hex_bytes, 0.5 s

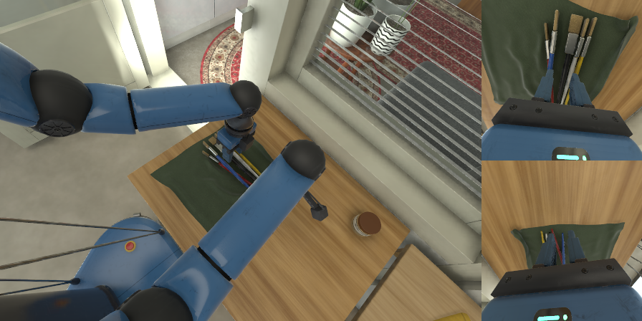R 141 587 180, 0 100 0, -61 0 -79, 25. L 36 621 325, -4 100 -4, 70 6 71, 34. Base. Camera 679, 9 90 43, 100 -9 0

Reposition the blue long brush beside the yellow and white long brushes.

800800800800800800BB07FE6C88398DD7FE7E0BA0800800800
